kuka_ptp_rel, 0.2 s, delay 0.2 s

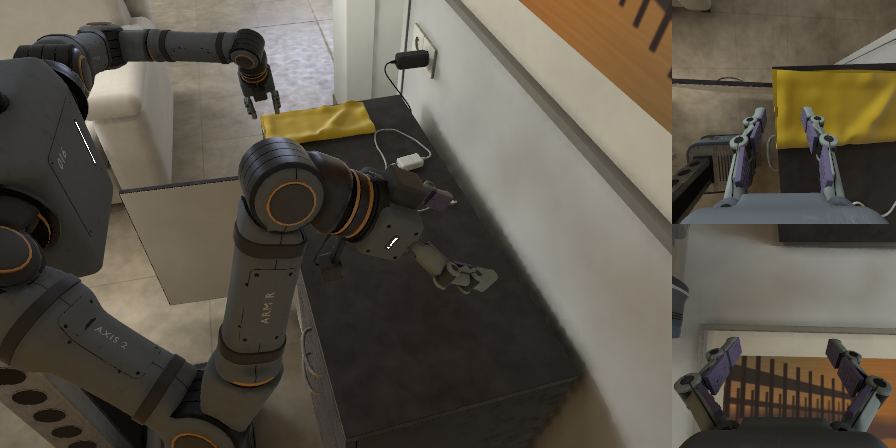R joints 47 29 118 30 -104 13, 598 -298 1265, 85 0 -53, -1 100 -1, 106. L joints -5 73 113 50 -95 -68, 426 493 947, 9 37 -92, 99 1 10, 48. Torso joints 725. Camera 388 -619 1671, 13 67 -73, 98 -21 -1

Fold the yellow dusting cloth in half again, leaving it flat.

R: PTP_REL {A1 -0.07, A2 0.18, A3 0.01, A4 0.17, A5 0.10, A6 0.10}
L: PTP_REL {A1 0.14, A2 -3.37, A3 -1.02, A4 -3.18, A5 -0.23, A6 -1.56}
